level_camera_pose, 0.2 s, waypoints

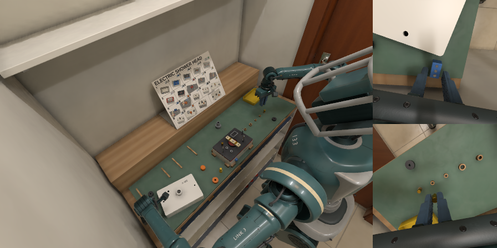R 374 798 847, 0 100 0, -90 0 -43, 10. L -243 882 226, 0 100 0, 54 0 -84, 28. Base. Camera 936, -9 74 67, 99 13 0
R593699462500600500410500457010 L439721307500600500554500416028 B500500500

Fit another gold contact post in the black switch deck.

R586694454500600500415500447000
